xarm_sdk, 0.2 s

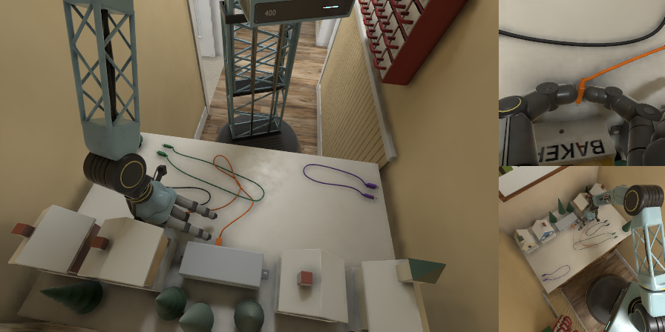R 642 -472 8, 6 12 -99, 42 90 14, 6, tips 0 -17 158, 30 125 157, 0 12 160, -30 124 157. Base. Camera 923 -321 676, -52 15 -84, 24 97 2
arm.set_servo_cartesian([641.8, -471.7, 8.0, 172.0, 0.1, 154.8])
arm.set_gripper_position(34)
arm.move_thumb(0.0, -17.1, 157.8)
arm.move_index(30.3, 124.5, 157.0)
arm.move_middle(0.0, 12.3, 160.1)
arm.move_ring(-30.3, 124.2, 157.2)
base.move(0.0, 0.0, 0.0)

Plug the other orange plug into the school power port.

arm.set_servo_cartesian([642.6, -470.8, 15.8, 172.0, 0.1, 154.8])
arm.set_gripper_position(0)
arm.move_thumb(0.0, -10.4, 153.8)
arm.move_index(30.3, 117.3, 163.2)
arm.move_middle(0.0, 1.7, 153.0)
arm.move_ring(-30.3, 117.0, 163.5)
base.move(0.1, 0.0, 0.0)
